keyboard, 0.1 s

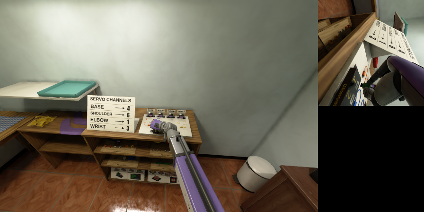R -23 637 667, 8 68 73, -97 -11 21, 0, tips 16 37 122, 17 58 121, 7 32 70, -8 28 64, -17 31 57. Base. Camera 705, 0 55 84, 100 0 0

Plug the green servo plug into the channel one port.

> f1 q1 l1
